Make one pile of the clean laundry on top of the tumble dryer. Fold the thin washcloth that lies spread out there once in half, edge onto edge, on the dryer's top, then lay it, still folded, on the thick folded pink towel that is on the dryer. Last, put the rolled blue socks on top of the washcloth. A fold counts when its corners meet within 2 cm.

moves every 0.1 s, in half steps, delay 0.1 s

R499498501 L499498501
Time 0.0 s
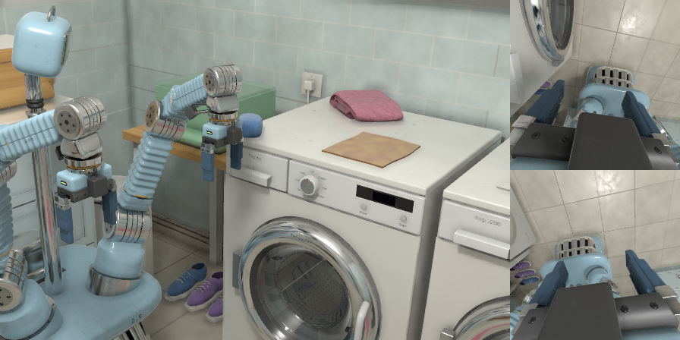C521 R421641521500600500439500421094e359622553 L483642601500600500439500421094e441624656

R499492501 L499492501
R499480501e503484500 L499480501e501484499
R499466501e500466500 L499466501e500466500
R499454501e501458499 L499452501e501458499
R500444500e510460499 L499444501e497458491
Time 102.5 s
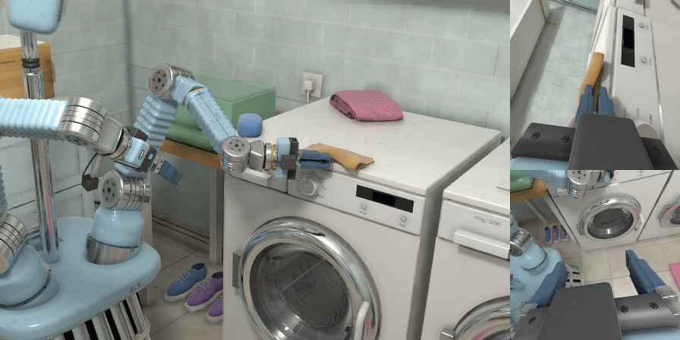C521 R453618544547564561579500439094e357598546 L549633607600506506495600493010e445600663

hold
hold
hold
hold
hold
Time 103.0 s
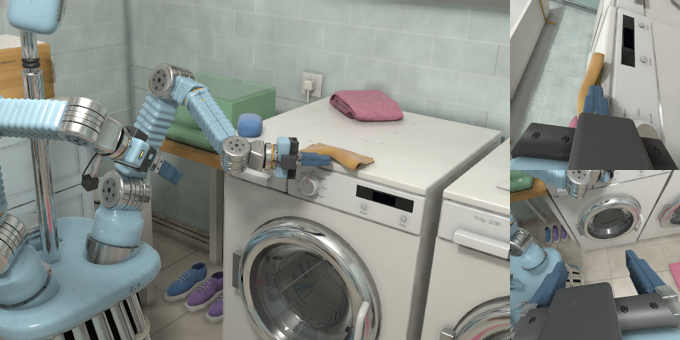C521 R453618544547564561579500439094e357598546 L549633607600506506495600493000e445600663

hold
hold
L489496486499500499500
L481496474499500499516
L477496470
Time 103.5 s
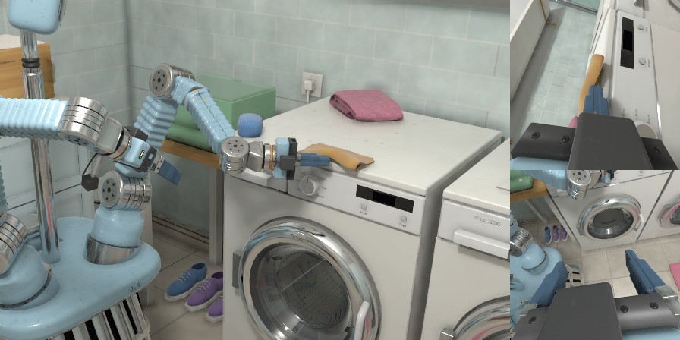C521 R453618544547564561579500439094e357598546 L547633604600505506495600493000e446600661

L477498473501500499540
L475498471500500500540
L478498474500500500530
L488498484
L496498496
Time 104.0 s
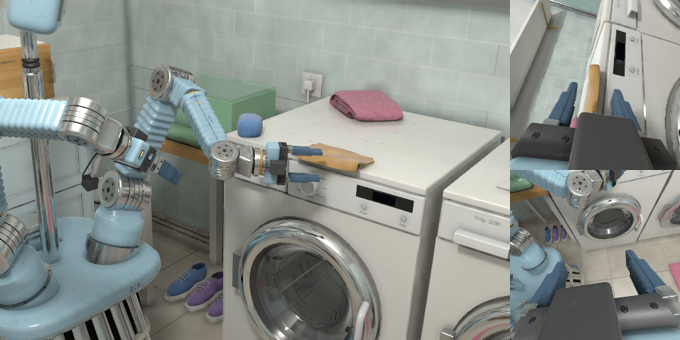C521 R453618544547564561579500439094e357598546 L542633597600505506495600493056e446600658

hold
hold
L519498491
L539498480
L552500473501500499500
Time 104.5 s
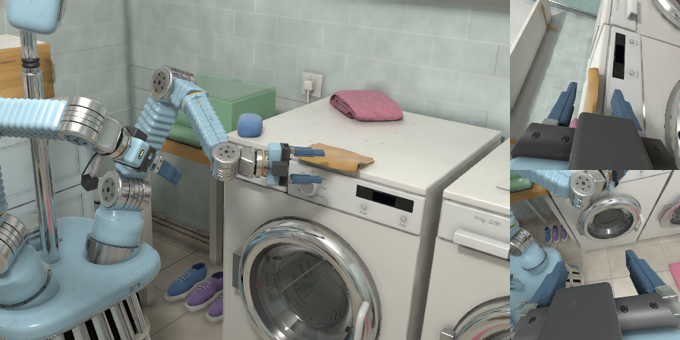C521 R453618544547564561579500439094e357598546 L545633596600505506495600493056e447600657

L553498472
L550498483
L544496500
L535496514
L525496520
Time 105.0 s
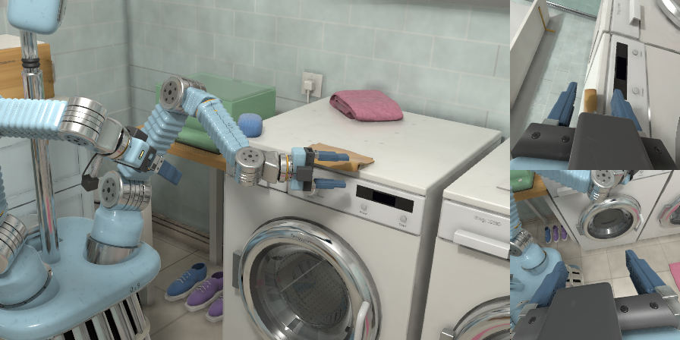C521 R453618544547564561579500439094e357598546 L559634592600505506496600494056e455605649

L521496525501500499500
L518496525
L511496514
hold
hold
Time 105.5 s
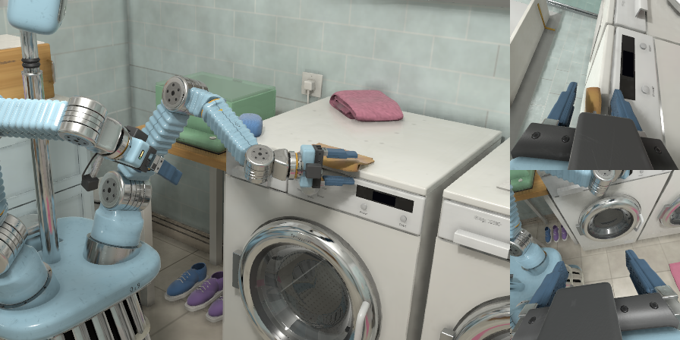C521 R453618544547564561579500439094e357598546 L564634596600504506496600494056e456605651

hold
L496498498504500496491
L496498498509500495480
L499498499512500492500
L497498500514500489484
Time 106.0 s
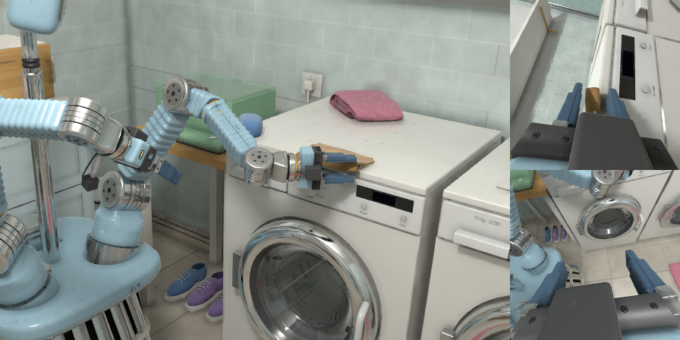C521 R453618544547564561579500439094e357598546 L563634596600501506499600499036e456605650

L497498500514500489500
L497496500512500492490
L500498500509500495490
L499500501504500496497
hold
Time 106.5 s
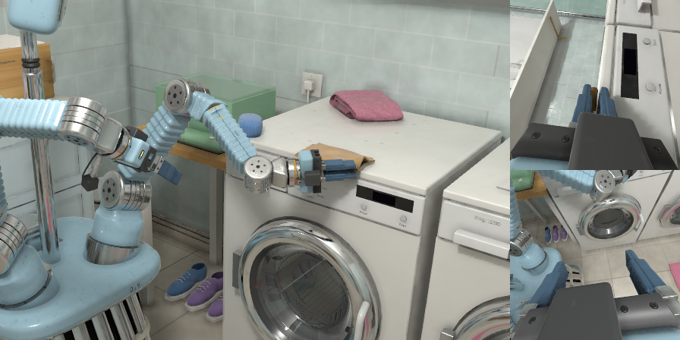C521 R453618544547564561579500439094e357598546 L563634596600493506507599509015e457606649

L499496501
hold
L499496501500500500494
L499498501500500500494
hold
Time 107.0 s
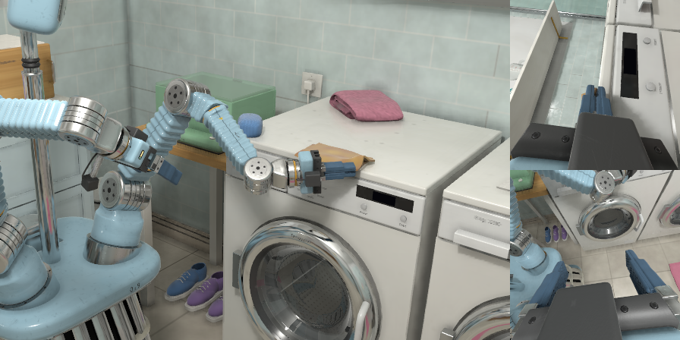C521 R453618544547564561579500439094e357598546 L563634596600492506507599509005e457606649

hold
hold
L499496501500500500490
hold
hold
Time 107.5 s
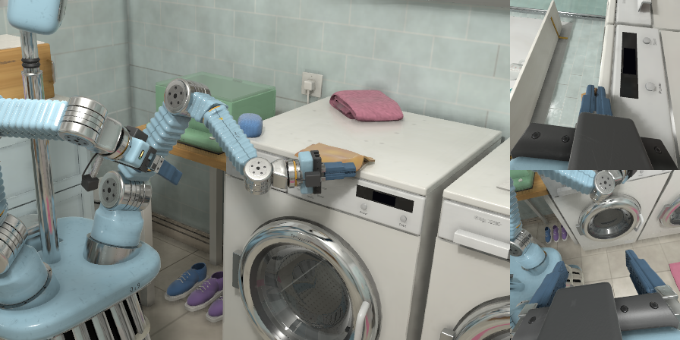C521 R453618544547564561579500439094e357598546 L563634596600492506507599509004e457606649

hold
hold
hold
hold
hold
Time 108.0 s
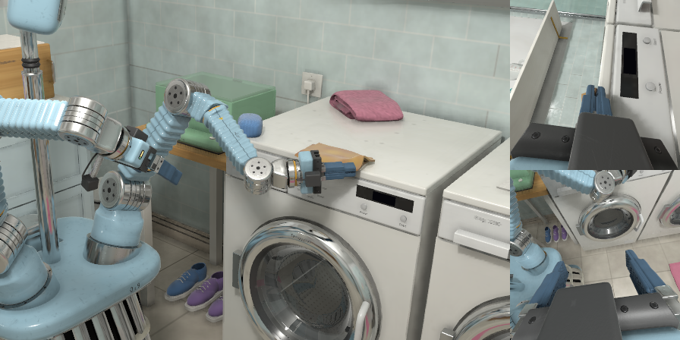C521 R453618544547564561579500439094e357598546 L563634596600492506507599509004e457606649

hold
L499494501493500507500
L501490501483502514500
L499490501475502518500
L499490501470500520500
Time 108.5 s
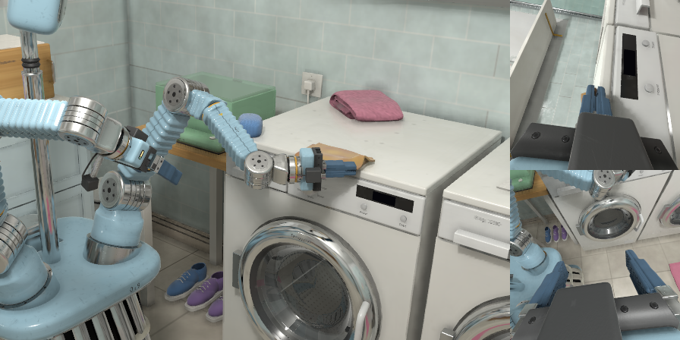C521 R453618544547564561579500439094e357598546 L564634596600499505501600501004e456606650

L499490501468500522500
L500492503470500523500
L500492503470500523500
L500492503470500520500
L499492501470500520500
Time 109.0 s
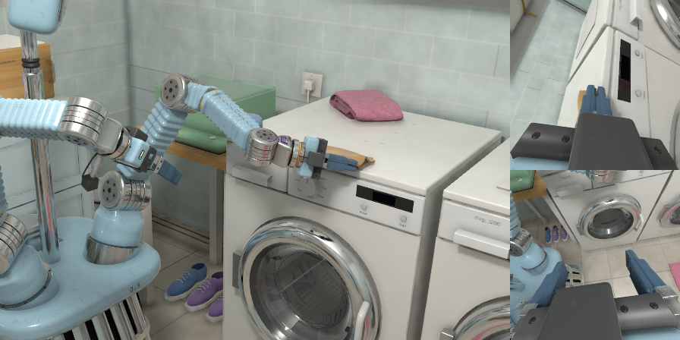C521 R453618544547564561579500439094e357598546 L564632596598521503480594473004e454604653

L500490503468500522500
L498490504468500522500
L498492504471500522500
L500494503471500522500
L501494504468500522500
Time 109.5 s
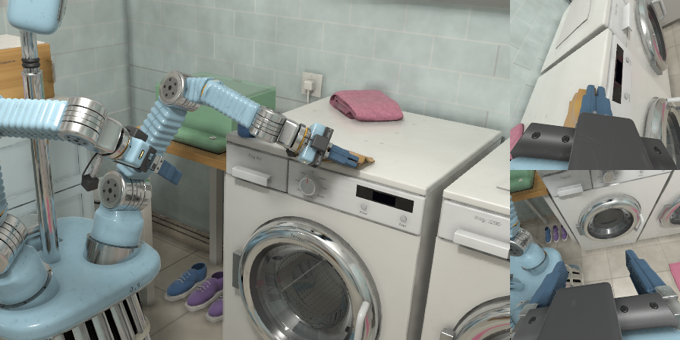C521 R453618544547564561579500439094e357598546 L564631597592540495463578449004e453604656

L501492504468500522500
L501494504470500520500
L501494504468502522500
L501494504468502522500
L501494504470500523500
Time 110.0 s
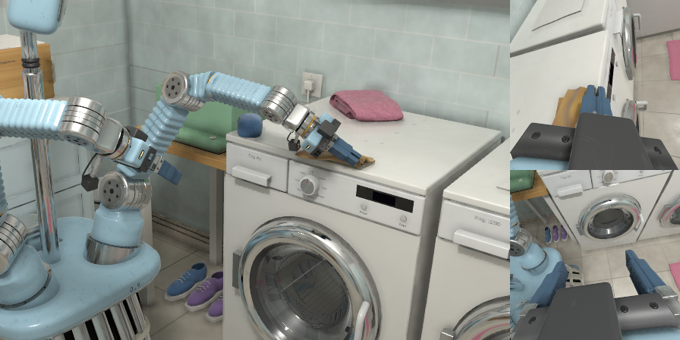C521 R453618544547564561579500439094e357598546 L565629598581555479449548429004e455605660

L501496504470500523500
L501496504468500522500
L501496504470500520500
L501498504470500520500
L501498504468500522500
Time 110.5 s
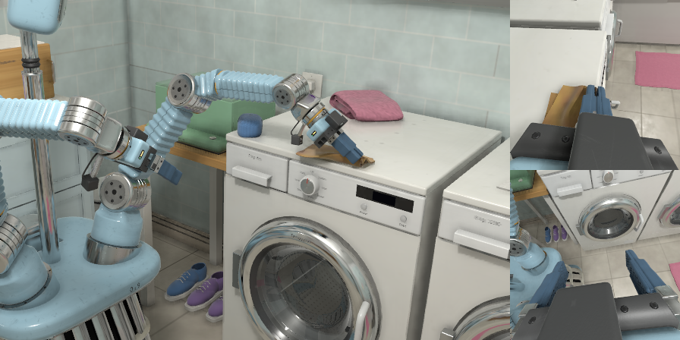C521 R453618544547564561579500439094e357598546 L566629599570562465443519420004e458607662

L501496504470502520500
L501496504471502519500
L501498504475500518500
L500498503478500515500
L499496501487500510500
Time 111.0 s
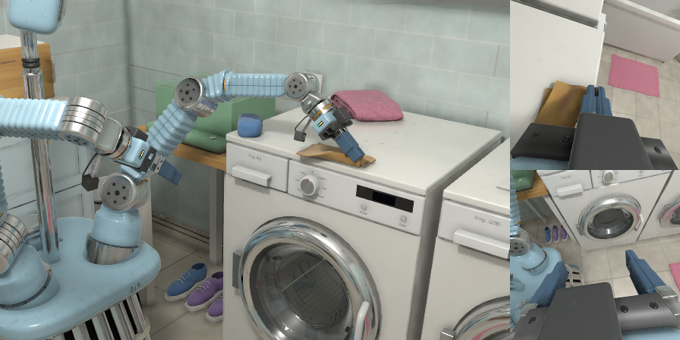C521 R453618544547564561579500439094e357598546 L567629600559563449442488419004e462610665

L499496501
L499498501499500501500
hold
hold
L496496498510500493500
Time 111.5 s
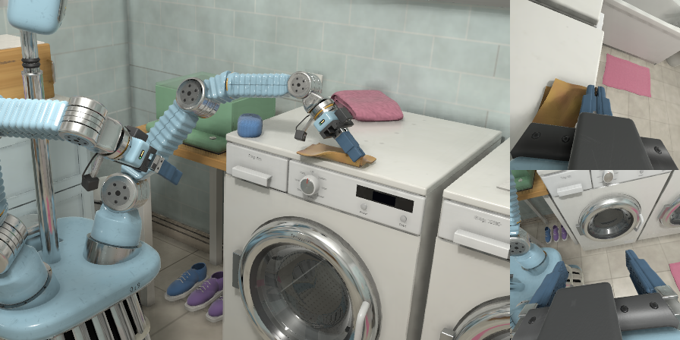C521 R453618544547564561579500439094e357598546 L567629601557562446442483420004e463611666

L496498496517500486500
L494498494525498482500
L493498496529498481500
L494498494530500480500
L496498496532500478500
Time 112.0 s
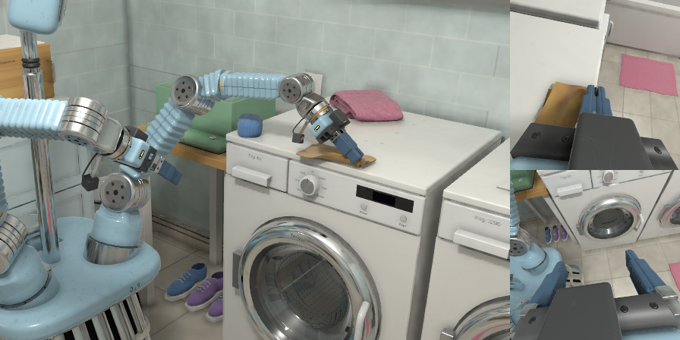C521 R453618544547564561579500439094e357598546 L566629599567563460442511419004e459607663

L494496497532500478500
L494498497532500478500
L496498496529500478500
L496498496530500477500
L494500497532498478500
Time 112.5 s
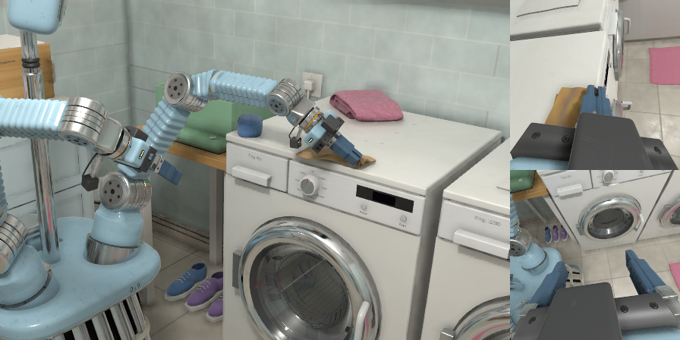C521 R453618544547564561579500439094e357598546 L565630598578557475447541426004e455605660

L494500497530498480500
L496500496530500480500
L496500498532500478500
L496500498529500478500
L497500497526500481500e504502493
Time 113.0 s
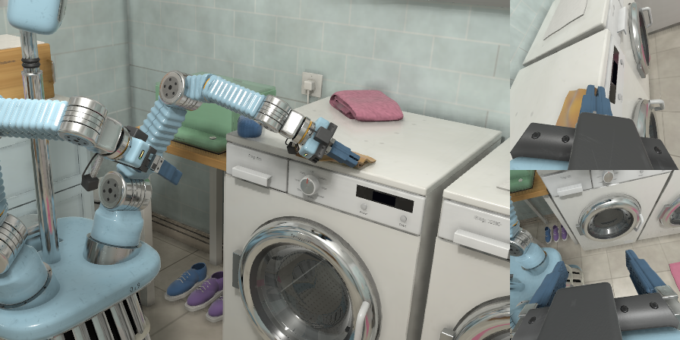C521 R453618544547564561579500439094e357598546 L564631597590544492460572444004e453603657

L497498497523500484500
L496500498520500486513
L496498498514500489500
L497498500512500492530
L499498499512500492500
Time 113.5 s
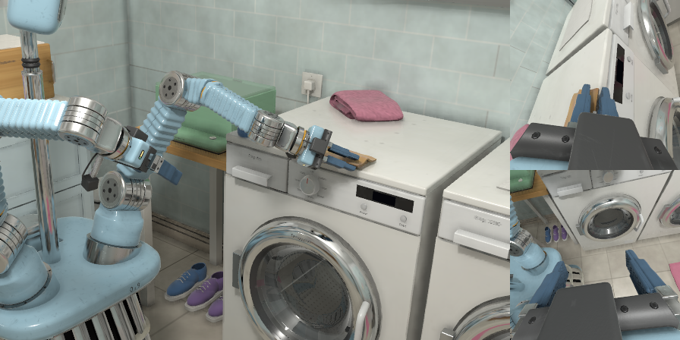C521 R453618544547564561579500439094e357598546 L564631597594534498469585457031e453603656

L499500499513500490521
L497500500517500486500
L496500498522498485512
L496500498525498482500
L497500497526500481500
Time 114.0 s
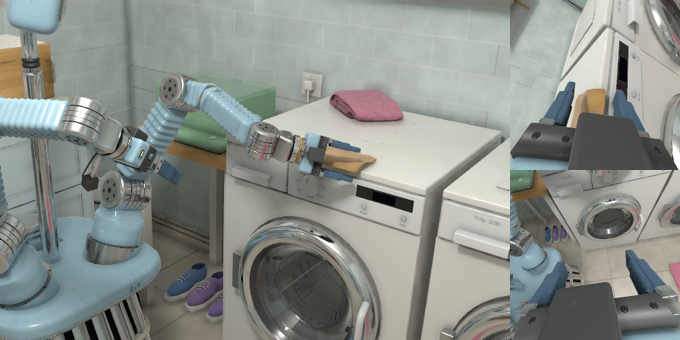C521 R453618544547564561579500439094e357598546 L563632596597523503479593470062e453604654

L499500499525500482500
L497500500522500485500
L497496500513500490500
L497496500504500496503
hold
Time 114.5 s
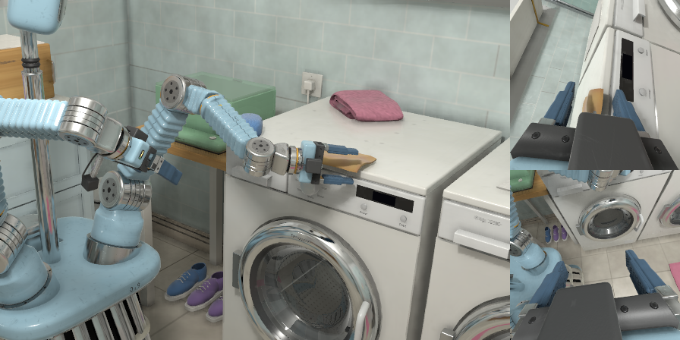C521 R453618544547564561579500439094e357598546 L563632596599510505491599487062e454605651

hold
hold
hold
L480498516501500499497
L461498532504500499495
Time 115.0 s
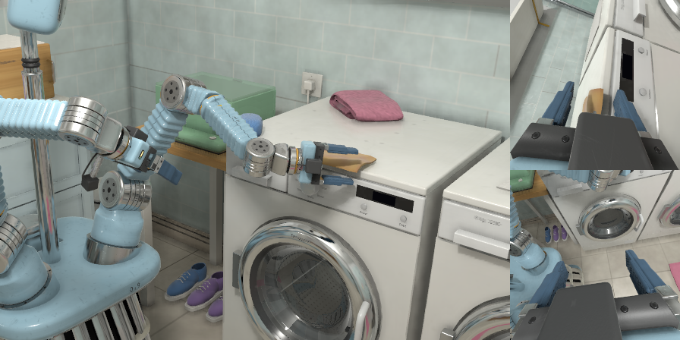C521 R453618544547564561579500439094e357598546 L562633597599509505492599488062e453604652

L452498540506500497500
L451500541504500496500
L454502538504500496500
L461500532
L478500518503500500500
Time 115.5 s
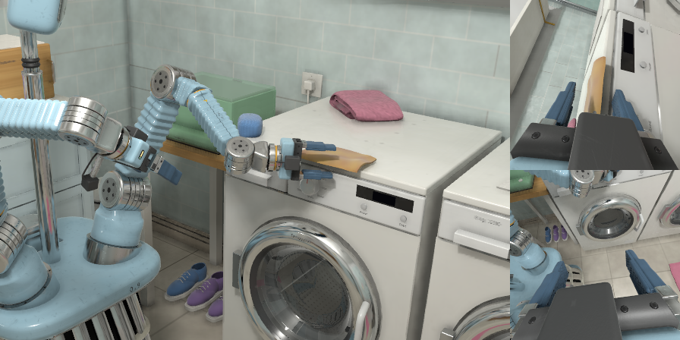C521 R453618544547564561579500439094e357598546 L551633606600506505495600492060e447600661

L490498507501500499497
L499498501
L499496501500498500500
L499496501
hold
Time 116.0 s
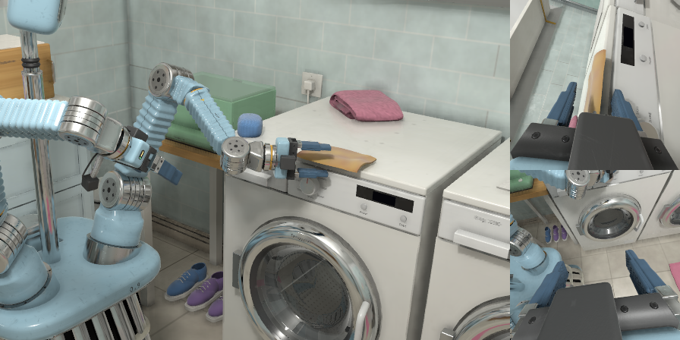C521 R453618544547564561579500439094e357598546 L549633608600506506495600493057e445600663

hold
L499498501500500500485
hold
hold
hold
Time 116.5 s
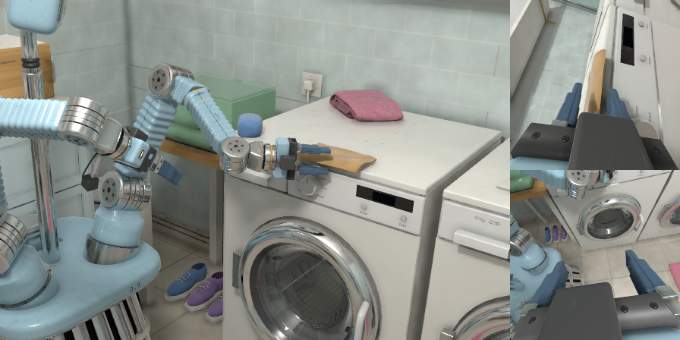C521 R453618544547564561579500439094e357598546 L549634608600506506495600493042e445600663

L499496501500500500484
hold
hold
hold
L499496499500500500485
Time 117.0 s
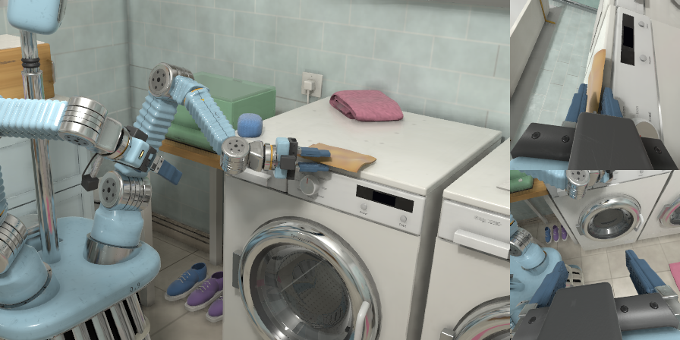C521 R453618544547564561579500439094e357598546 L549634608600506506495600493026e445600663

hold
hold
hold
L499496501500500500494
L499496501500500500494
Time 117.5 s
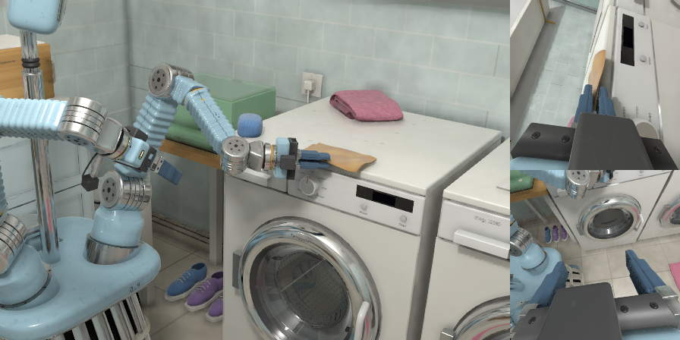C521 R453618544547564561579500439094e357598546 L549633607600506506494600493008e445600663

hold
hold
hold
hold
hold
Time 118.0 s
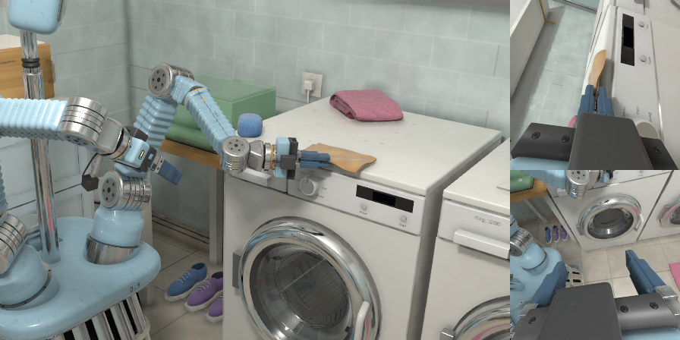C521 R453618544547564561579500439094e357598546 L549633607600506506494600493007e445600663

hold
L498488504489502505500
L501478507477502514500
L504468510470500520500
L505464511467500523500
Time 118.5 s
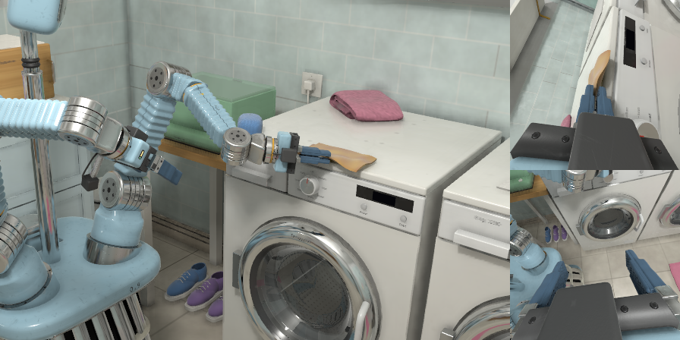C521 R453618544547564561579500439094e357598546 L549631608599513504488598482007e443599665

L505462511465500525500
L504462510464500526500
L504462510463500525500
L505462511463500525500
L505464511463500525500
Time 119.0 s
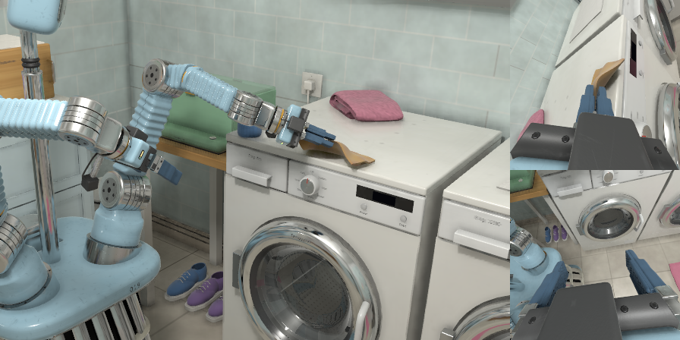C521 R453618544547564561579500439094e357598546 L551622611593537496466581452007e440598669

L504464510463500525500
L504462510463500525500
L504462510463500525500
L505464511463500525500
L505464511463500525500
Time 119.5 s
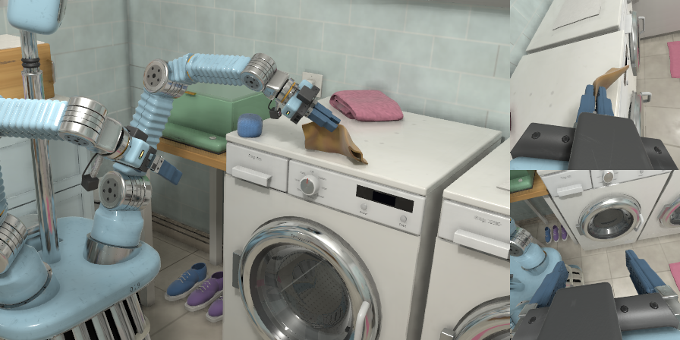C521 R453618544547564561579500439094e357598546 L553612614582553481451550429007e440599670

L507466513463500525500
L509468516461500523500
L514472523460498522500
L519478532461494520500
L527488546461490517500
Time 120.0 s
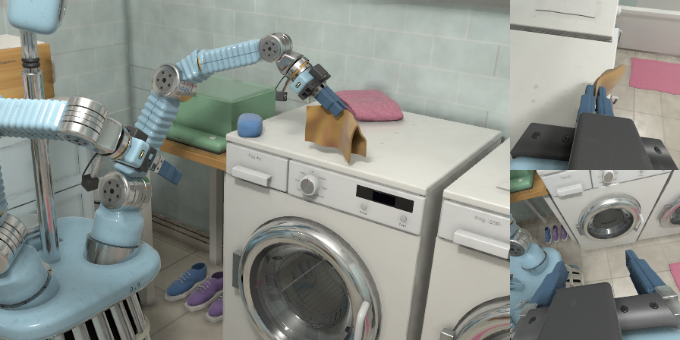C521 R453618544547564561579500439094e357598546 L557604619570560461445510417007e446601668

L534496559461488515500
L537504565461484515500
L538512566463482513500
L537518565464482512500
L535520563466482513500
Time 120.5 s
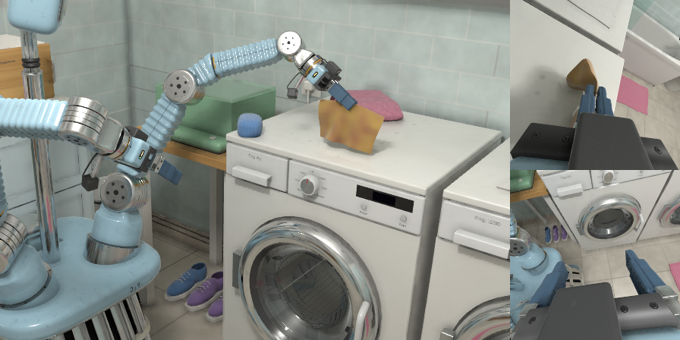C521 R453618544547564561579500439094e357598546 L567606635568554450458473413007e453605671

L535520563466480513500
L535520560469480511500
L532520560469478511500
L532520560469478511500
L531518559469478508500
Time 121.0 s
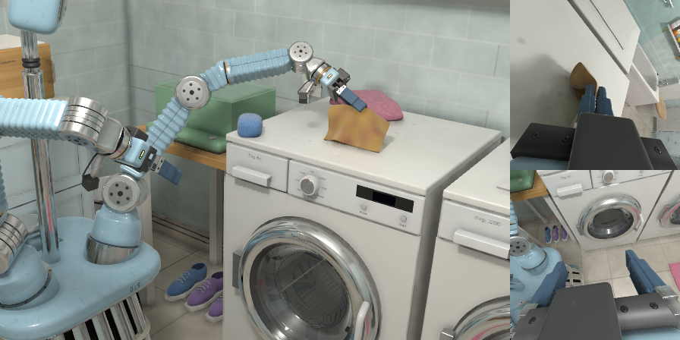C521 R453618544547564561579500439094e357598546 L577613652571547448479443420007e459609675

L532516557470478506500
L530514557472478505500
L528512553473478504500
L523508544477482502500
L517506536482486501500
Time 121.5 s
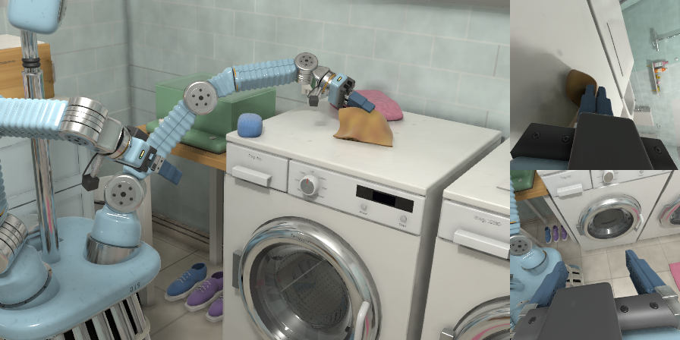C521 R453618544547564561579500439094e357598546 L586618667579538451498423437006e463614679

L508502520
L500496506497498500490
hold
hold
hold
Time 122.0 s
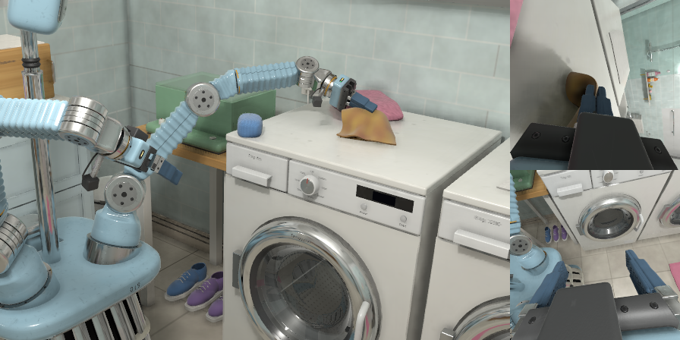C521 R453618544547564561579500439094e357598546 L588619670581535453501419442006e464615681

hold
hold
hold
L496494498
hold
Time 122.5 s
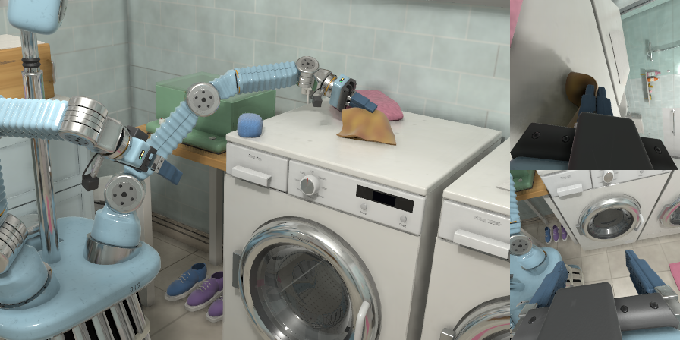C521 R453618544547564561579500439094e357598546 L588619670581535453501419442006e464615681

hold
hold
L497488503510496499500
L497478506520492498500
L496470507528490498500
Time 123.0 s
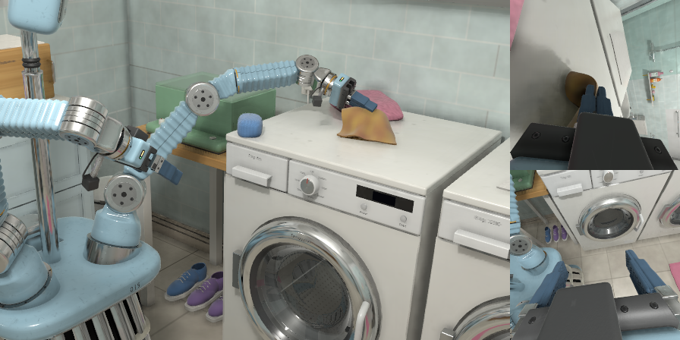C521 R453618544547564561579500439094e357598546 L588618671582537456501422438006e464615680

L496470507534488498500
L496468507534488498500
L494466508534490498500
L496466510535492497500
L497466508535492497500
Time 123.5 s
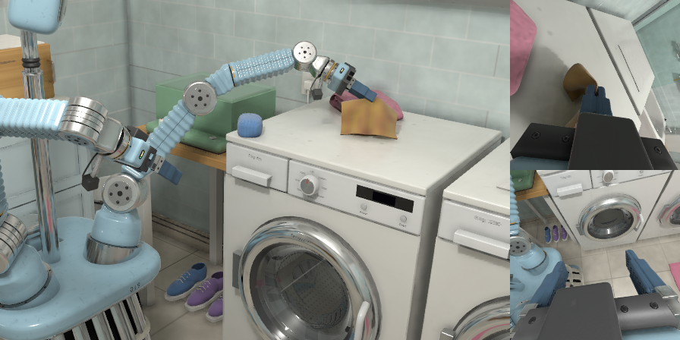C521 R453618544547564561579500439094e357598546 L587610673586545476506444417004e463612675

L496468507533490497500
L496468507531490498500
L496472507526494498500
L496480504520496498500
L496488501513498499500
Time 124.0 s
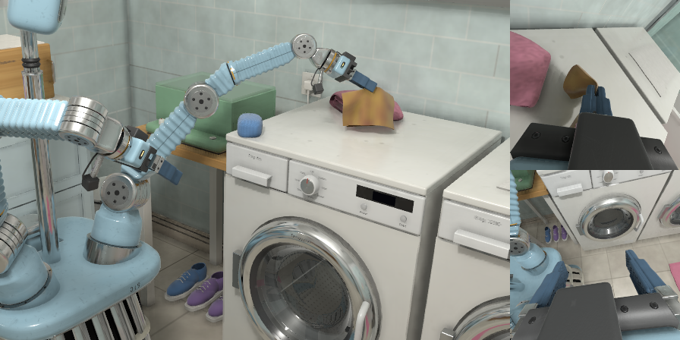C521 R453618544547564561579500439094e357598546 L587603675588547495511468406004e465613669

hold
hold
hold
hold
hold
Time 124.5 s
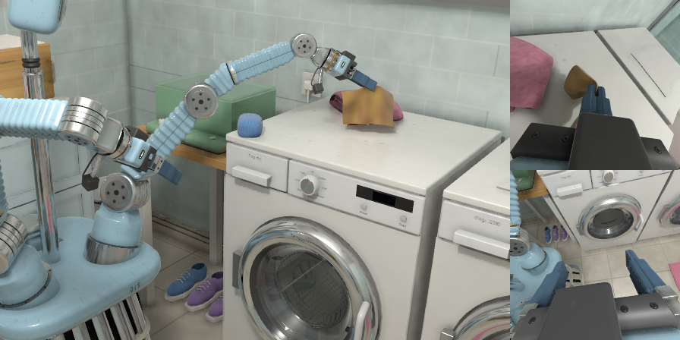C521 R453618544547564561579500439094e357598546 L587602675588547497512472405004e465612668

hold
hold
hold
hold
hold
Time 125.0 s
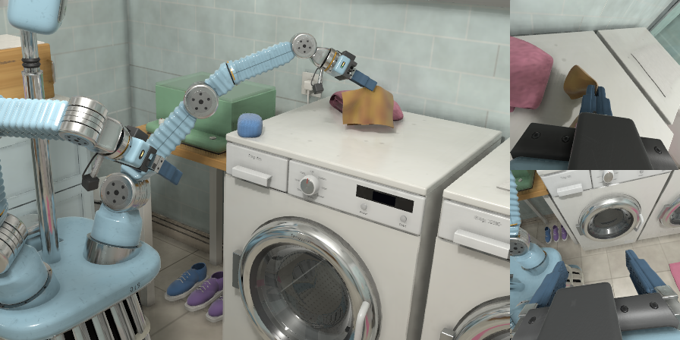C521 R453618544547564561579500439094e357598546 L587602675588547497512471405004e465612668

L485494484508508500500
L473492468517520503500
R497498500500500500500 L460490452522526506500
R497498500 L455492444527532505500
L455490441527534502500
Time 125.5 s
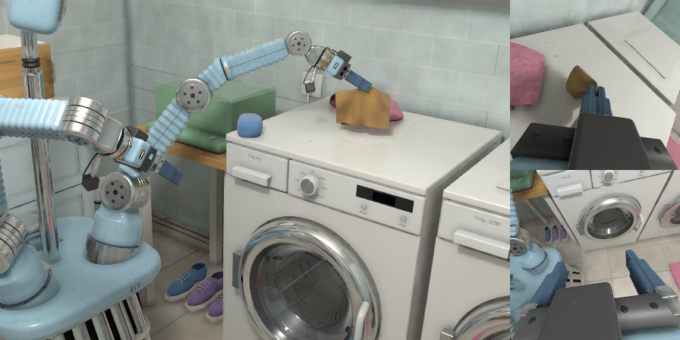C521 R453618544547564561579500439094e357598546 L581602667586550490498484401004e460609669

L456492442525536501500
L462494442523538501500
L463494444521538499500
L466494444520540498500
L469494447518540496500
